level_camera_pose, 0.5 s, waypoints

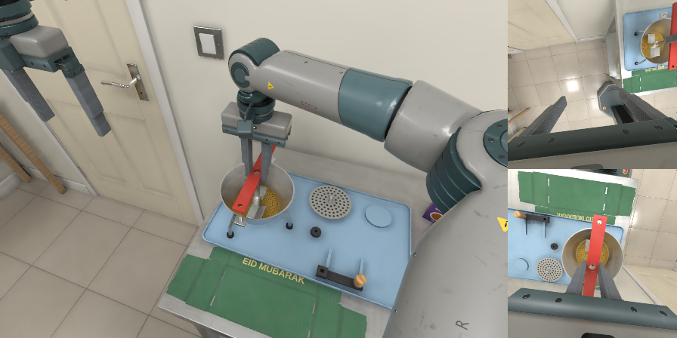R -1 471 419, 0 100 0, -93 0 36, 28. L -349 312 415, 0 100 0, 94 0 -34, 128. Base. Camera 666, -1 74 67, 100 2 0
R500618355500600500407500536028 L413578354500600500594500466128 B500500500

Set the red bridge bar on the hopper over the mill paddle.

R500620355500600500406500535000 B500501500
